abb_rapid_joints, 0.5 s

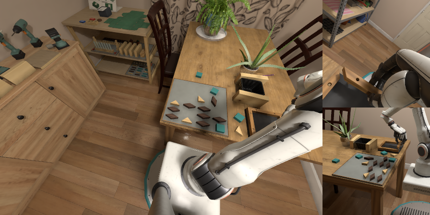R joints 39 24 98 -60 109 110, 348 -373 79, -3 0 -100, -100 -4 3, 16, tips 21 48 176, 34 85 178, 9 85 178, -15 61 79, -31 59 72. Torso joints 377. Base. Camera 7 173 669, 50 14 -85, 27 -96 0
MoveAbsJ [39.0,23.6,97.6,-59.6,109.2,110.4], vmax, fine, tool0;
g_MoveTo 15.5;
Set_thumb [21.2,48.0,176.5];
Set_index [33.6,84.7,178.3];
Set_middle [8.6,84.9,178.1];
Set_ring [-14.7,60.9,79.5];
Set_little [-31.2,59.2,72.1];
Set_torso [376.9];
Set_base [0.0,0.0,0.0];

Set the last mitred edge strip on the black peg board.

MoveAbsJ [40.2,24.9,96.9,-59.3,108.3,111.8], vmax, fine, tool0;
g_MoveTo 1.1;
Set_thumb [23.8,72.0,168.3];
Set_index [31.5,72.3,174.2];
Set_middle [7.9,72.5,172.9];
Set_ring [-14.7,60.6,79.5];
Set_little [-30.2,58.7,72.6];
